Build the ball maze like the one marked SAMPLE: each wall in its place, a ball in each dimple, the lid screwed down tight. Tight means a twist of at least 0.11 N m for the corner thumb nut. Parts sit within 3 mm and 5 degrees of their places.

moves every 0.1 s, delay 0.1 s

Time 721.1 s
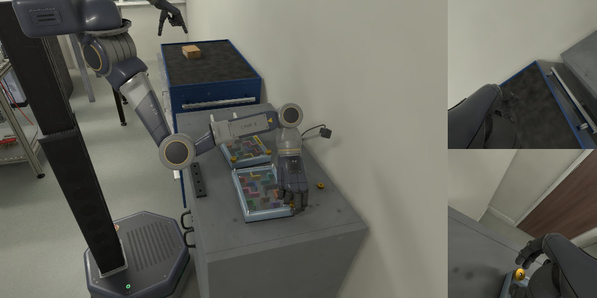C536 R547650385500600499508499400030t515524624i524569625m507569626r490540566l479539559e469615397 L444587576500600500406500467071t515512623i515396624m506456574r490459566l479461560e347559589

R498499500501485500500e488504492
R499500499500469500500e475508486
R499500499500454500500e464512484
R498500500500450500500e462511485
R499499500500452499500e467507487
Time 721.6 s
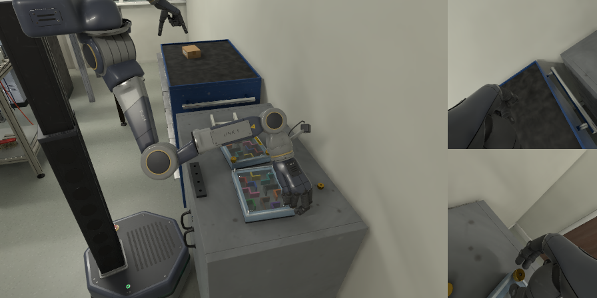C536 R547650385499600500558500419030t515524624i524569625m507569626r490540566l479540559e459618392 L444587576500600500406500467071t515512623i515396624m506456574r490459566l479461560e347559589

R499499500500454499500e474502486
R499500499500454500500e480496484
R499499499501454500500e488490482
R499499499501454500500e495486480
R499499499501454499500e504482480
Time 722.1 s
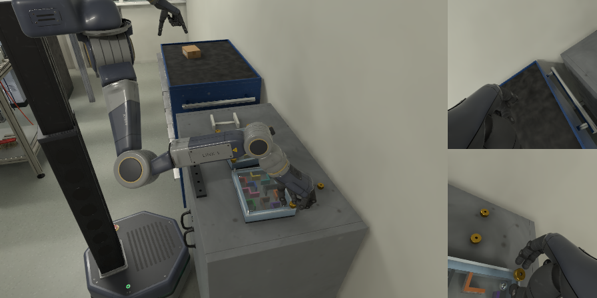C536 R547650385499600499600501502030t515524624i524569625m507569626r490540566l479540559e446616381 L444587576500600500406500467071t515512623i515396624m506456574r490459566l479461560e347559589

R500499499501454500500
R500499499501454500500
R500499500501454500500
R499499500501454500500
R500498500501456499500
